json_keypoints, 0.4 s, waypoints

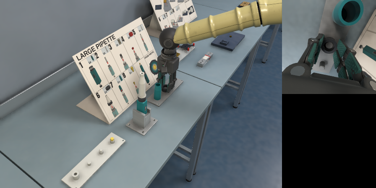R 842 -439 836, 0 0 -100, 100 0 0, 36. Camera 418 377 1554, 43 -63 -65, -82 -57 0
{"arm": {"points": [841.9, -439.1, 956.5, 814.0, -438.6, 836.5, 869.8, -438.7, 836.5]}}

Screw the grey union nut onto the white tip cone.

{"arm": {"points": [841.8, -439.4, 959.8, 816.8, -438.8, 839.8, 866.8, -439.0, 839.8]}}
